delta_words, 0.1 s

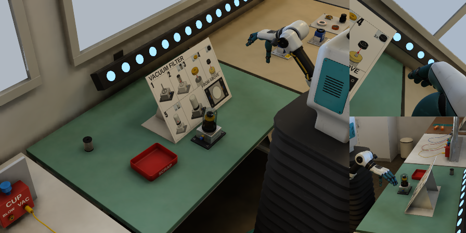R 358 913 1601, -19 95 25, -64 -31 70, 96, tips 15 -12 123, 21 106 124, 4 106 125, -13 107 122, -28 104 102. Base. Camera 1161, 0 62 78, 100 0 0

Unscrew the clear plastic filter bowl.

R right 6 down 3 near 4 tipnear 5 cw 7 tipright 2t500500500i500500500r500500500l500500500
